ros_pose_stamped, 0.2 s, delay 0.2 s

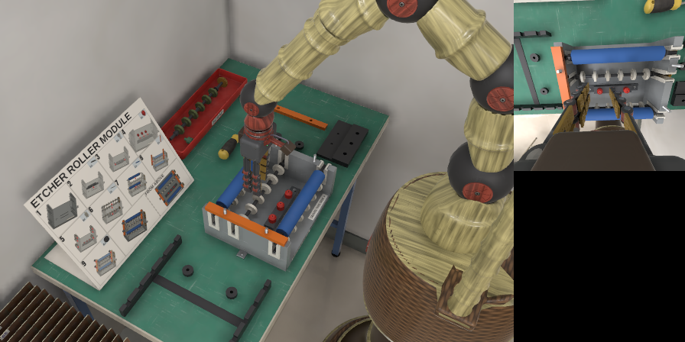R 509 49 167, 0 1 -100, -1 -100 -1, 42. Base. Camera 95 818 1232, 31 -57 -76, -88 -48 0
pose: {position: {x: 0.5088, y: 0.0491, z: 0.1673}, orientation: {x: -1.000, y: 0.004, z: 0.002, w: 0.003}}
gripper: {position: 0.0421}
base: {forward: 0.0000, left: 0.0000, turn_left: 0.000}

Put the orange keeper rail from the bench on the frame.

pose: {position: {x: 0.5248, y: -0.0290, z: 0.1686}, orientation: {x: -1.000, y: 0.004, z: 0.001, w: -0.002}}
base: {forward: -0.0002, left: 0.0001, turn_left: 0.000}
